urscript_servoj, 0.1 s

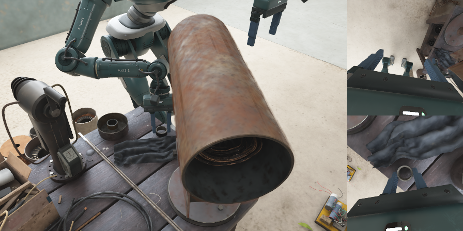R joints 11 45 -32 113 25 -89 76, 411 -308 24, 27 -21 -94, -61 -79 -1, 40. L joints 85 -4 -54 54 62 -115 50, 547 -11 323, 0 0 -100, 0 -100 0, 110. Torso joints 254. Camera 920 -744 668, -54 53 -66, 69 73 2
servoj([0.1976, 0.7892, -0.5624, 1.9675, 0.4327, -1.5585, 1.3221]) # right
rq_move(163) # right
servoj([1.4764, -0.0739, -0.9397, 0.9469, 1.0847, -2.0114, 0.8799]) # left
rq_move(0) # left
set_torso([0.254])

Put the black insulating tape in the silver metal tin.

servoj([0.1927, 0.8207, -0.5407, 2.0362, 0.4650, -1.6040, 1.3187]) # right
rq_move(174) # right
